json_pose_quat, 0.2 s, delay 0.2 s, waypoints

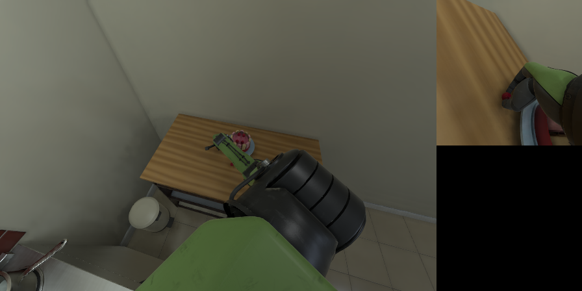R 509 -427 895, -5 -9 -99, 86 -51 0, 9, tips 15 28 125, 16 60 125, 7 44 67, -10 41 59. Base. Camera 102 -49 1689, 42 -40 -82, -68 -73 0
{"arm": {"position": [0.509, -0.427, 0.895], "rotation": [0.026, 0.868, 0.494, -0.045], "gripper": 0.009, "thumb": [0.015, 0.028, 0.125], "index": [0.016, 0.060, 0.125], "middle": [0.007, 0.044, 0.067], "ring": [-0.010, 0.041, 0.059]}, "base": [0.000, 0.000, 0.000]}

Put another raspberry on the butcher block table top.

{"arm": {"position": [0.509, -0.427, 0.905], "rotation": [0.025, 0.870, 0.491, -0.044], "gripper": 0.015, "thumb": [0.015, 0.024, 0.125], "index": [0.015, 0.066, 0.125]}, "base": [0.000, 0.000, 0.001]}
